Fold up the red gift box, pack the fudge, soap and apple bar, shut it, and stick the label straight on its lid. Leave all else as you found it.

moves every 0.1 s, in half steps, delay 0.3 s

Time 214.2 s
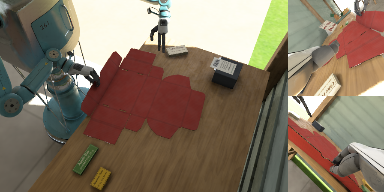C555 R443714420545588485583453469000t515539624i520552625m504553624e367682369 L523713487499597476504524597044t564411569i527356597m504347603e464663549

Re577456491
Re576454498
Re575450504
Re575450510
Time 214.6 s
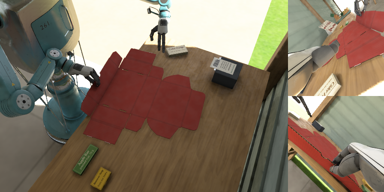C555 R443714420545588485583453470000t515539624i520552625m504553624e383673364 L523713487499597476504524597045t564411569i527356597m504347603e464663549

Re574448516
Re572448524
Re569446532
R511496494500502509500e552444517
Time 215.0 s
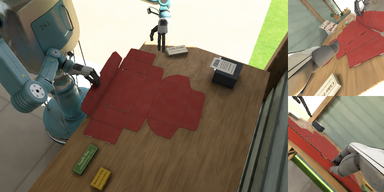C555 R443714420545588485583453469000t515539624i520552625m504553624e398663364 L523713487499597476504524597044t564411569i527356597m504347603e464663549

R526486488505502522500e526438488
R529476489509500528500e508440468
R519468491509500524500e500448467
R509462495509500519500e498456475
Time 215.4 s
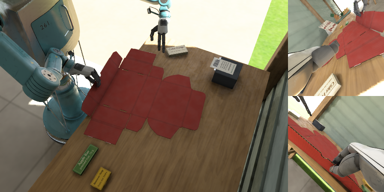C555 R444713419540590485585457469000t515539624i520552625m504553624e412652369 L523713487499597476504524597045t564411569i527356597m504347603e464663549

R503458499506500516500
R499456502503500512500
R497454501504500511500
R497454501505500509500e498464486
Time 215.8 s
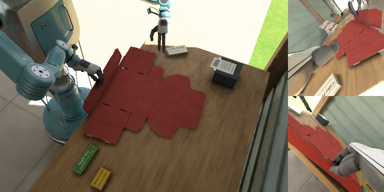C555 R447706418524597491591474466000t515539624i520552625m504553624e413640363 L523713487499597476504524597044t564411569i527356597m504347603e464663549

R498456499505500509500e499462488
R498458499502500510500
R497458501502500510500
R497458501503500508500t501513496i500492497
